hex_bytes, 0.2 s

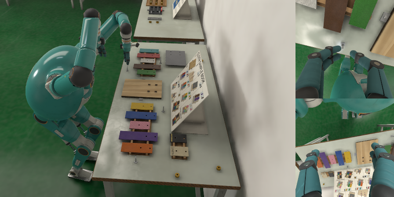R -248 663 1094, 0 100 0, 19 0 98, 126, tips 0 -75 146, 12 74 147, -12 74 147. L -130 880 1453, 0 100 0, 16 0 -99, 21, tips 0 22 144, 12 -17 145, -12 -17 145. Base. Camera 1813, 1 64 77, 100 -1 0

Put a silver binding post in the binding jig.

800800800800800800000800800800800800800800800800806802839800800800D678007DC7FE800833801800833801800800800
